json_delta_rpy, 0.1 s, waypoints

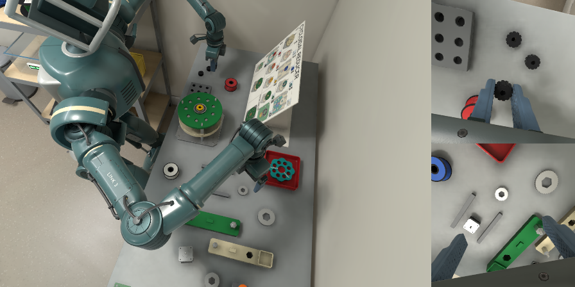R 462 -319 181, 0 0 -100, 54 -84 0, 106. L 421 243 73, 0 0 -100, 33 94 0, 23. Base. Camera 330 -622 883, 7 50 -86, 100 -8 3

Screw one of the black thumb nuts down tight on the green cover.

{"right": {"position": {"x": 0.0, "y": -0.1, "z": -0.4}, "rotation": {"roll": 0.4, "pitch": -0.2, "yaw": 0.0}}, "left": {"position": {"x": -3.1, "y": -13.2, "z": 19.4}, "rotation": {"roll": -0.1, "pitch": 0.3, "yaw": 0.2}, "grip": 0.16}, "base": {"forward": 0.2, "left": 0.5, "turn_left": 0.0}}
